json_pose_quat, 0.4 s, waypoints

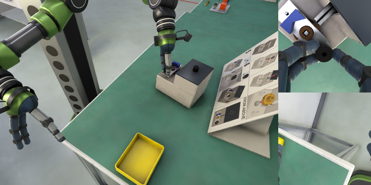R 160 -571 95, 42 -42 -80, -90 -13 -41, 126, tips 0 -75 146, 12 74 147, -12 74 147. L 464 -205 117, 16 -8 -98, 24 -96 11, 18, tips 0 19 146, 12 -16 146, -12 -16 146. Base. Camera 479 -709 522, -16 65 -74, 97 24 0
{"right": {"position": [0.160, -0.571, 0.095], "rotation": [0.006, 0.684, -0.658, 0.314], "gripper": 0.126, "thumb": [0.000, -0.075, 0.146], "index": [0.012, 0.074, 0.147], "middle": [-0.012, 0.074, 0.147]}, "left": {"position": [0.464, -0.205, 0.117], "rotation": [0.048, 0.988, 0.127, 0.073], "gripper": 0.018, "thumb": [0.000, 0.019, 0.146], "index": [0.012, -0.016, 0.146], "middle": [-0.012, -0.016, 0.146]}, "base": [0.000, 0.000, 0.000]}

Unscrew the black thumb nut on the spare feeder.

{"right": {"position": [0.161, -0.571, 0.095], "rotation": [0.006, 0.684, -0.658, 0.315]}, "left": {"position": [0.465, -0.206, 0.118], "rotation": [0.068, 0.951, 0.294, 0.067], "gripper": 0.003, "thumb": [0.000, 0.012, 0.144], "index": [0.012, -0.014, 0.145], "middle": [-0.012, -0.014, 0.146]}}
